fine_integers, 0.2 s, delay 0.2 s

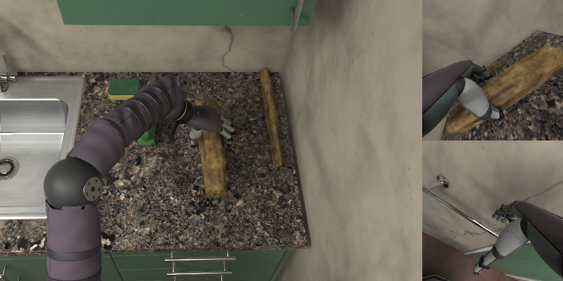R 481 91 268, 0 0 -100, 100 0 0, 114, tips 15 -24 137, 21 109 141, 4 109 141, -13 110 136, -28 111 118. L 332 752 76, 15 1 -99, -99 -4 -15, 62, tips 16 -6 140, 21 -83 140, 4 -83 140, -13 -84 136, -27 -82 121. Camera 264 99 1102, 6 55 -84, 100 -4 4
48055,9130,26798,-22195,-22227,40,11420,1498,-2435,13742,2105,10921,14063,394,10946,14055,-1255,10999,13595,-2808,11107,11815,33174,75229,7594,-21808,21034,-1580,6182,1635,-603,13993,2083,-8260,14049,367,-8310,14047,-1258,-8381,13612,-2745,-8167,12080

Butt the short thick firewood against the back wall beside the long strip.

48043,9142,26793,-22201,-22233,49,11420,1497,-2434,13742,2106,10920,14064,394,10946,14055,-1255,10998,13595,-2808,11107,11815,40201,79149,7748,-21634,21254,-1585,4680,1436,-3999,13391,2084,-6357,13747,398,-7290,13843,-1263,-7957,13510,-2739,-8067,12083
